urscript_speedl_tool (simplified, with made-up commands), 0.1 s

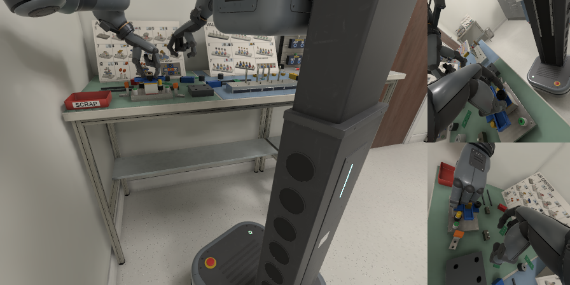R -119 116 917, -1 100 0, -92 -1 40, 21, tips 17 21 108, 26 72 109, 6 44 75, -13 40 67. L -232 160 808, 1 100 0, -99 1 -16, 16, tips 15 -25 123, 26 -70 125, 6 -44 67, -13 -41 60. Base. Camera 1104, 0 48 88, 100 -1 0

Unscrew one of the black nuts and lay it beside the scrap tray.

right: speedl(in_tool([0.000, 0.000, 0.000, 0.00, 0.00, 0.00]), a=5)
right: rq_move(201)
right: set_thumb([0.000, 0.000, 0.000])
right: set_index([0.000, 0.000, 0.000])
right: set_middle([0.000, 0.000, 0.000])
right: set_ring([0.000, 0.000, 0.000])
left: speedl(in_tool([-0.001, -0.005, 0.005, 0.01, -0.02, 1.64]), a=5)
left: rq_move(234)
left: set_thumb([0.000, 0.000, 0.000])
left: set_index([-0.006, 0.018, 0.001])
left: set_middle([0.000, 0.000, 0.000])
left: set_ring([0.000, 0.000, 0.000])
set_base([0.000, 0.000, 0.00])
